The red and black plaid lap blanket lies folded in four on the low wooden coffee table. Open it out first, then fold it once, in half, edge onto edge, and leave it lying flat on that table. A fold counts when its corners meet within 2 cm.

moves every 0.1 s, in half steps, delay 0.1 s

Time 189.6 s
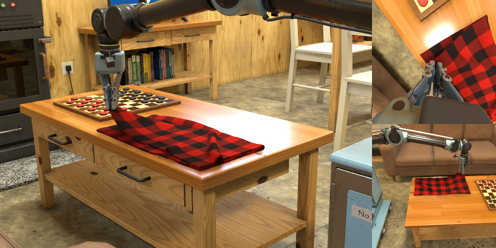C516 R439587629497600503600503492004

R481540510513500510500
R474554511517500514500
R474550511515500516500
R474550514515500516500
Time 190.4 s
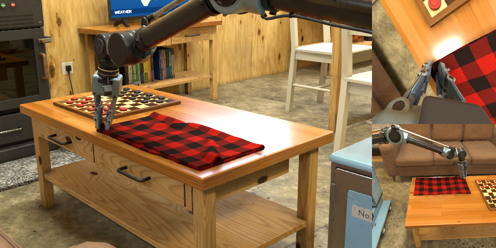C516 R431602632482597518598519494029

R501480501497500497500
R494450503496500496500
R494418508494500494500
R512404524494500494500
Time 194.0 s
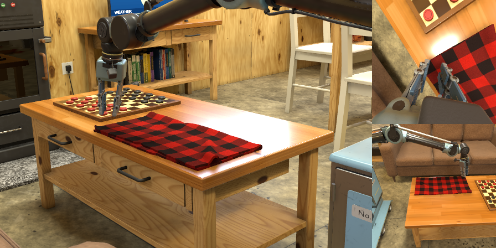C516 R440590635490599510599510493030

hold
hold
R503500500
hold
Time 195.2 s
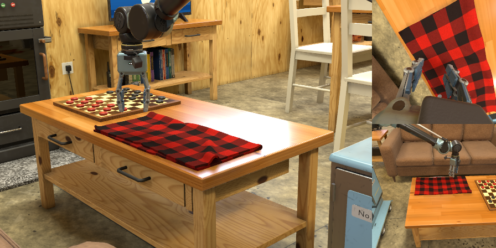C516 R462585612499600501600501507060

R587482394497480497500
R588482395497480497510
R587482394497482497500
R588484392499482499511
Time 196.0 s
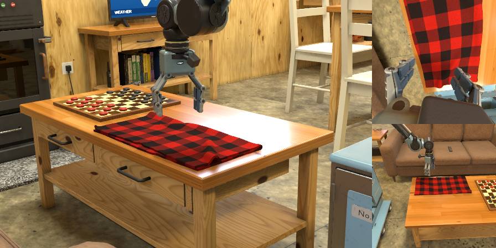C516 R497580570499600501594500533100

R587490394497480500500
R588492392497480500511
R589492394499482499500
R582492401499482499500
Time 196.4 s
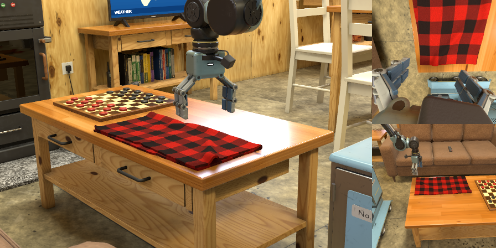C516 R517578546499600501588500547120

R555494433499488499500
hold
hold
hold
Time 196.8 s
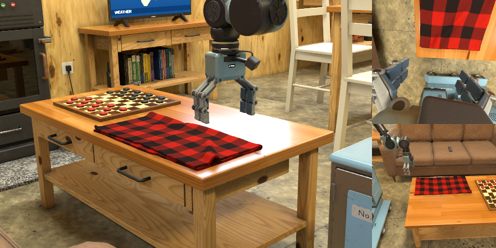C516 R522577540500600500586500550120

hold
hold
hold
hold
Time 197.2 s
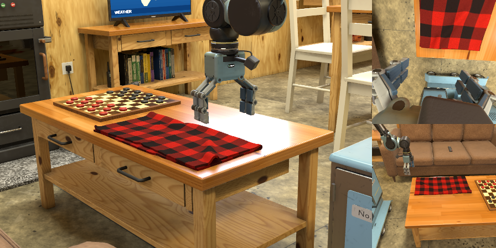C516 R522577540500600500587500550120

hold
hold
hold
hold
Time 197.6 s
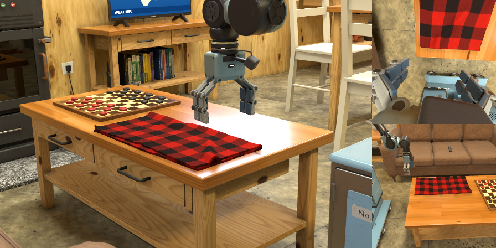C516 R522577540500600500587500550120

hold
hold
hold
hold
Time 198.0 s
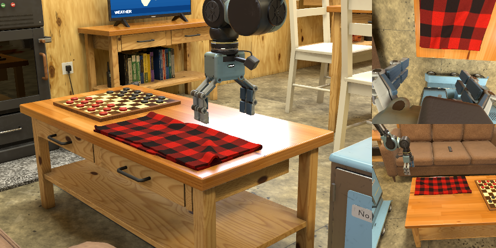C516 R522577540500600500587500550120

done
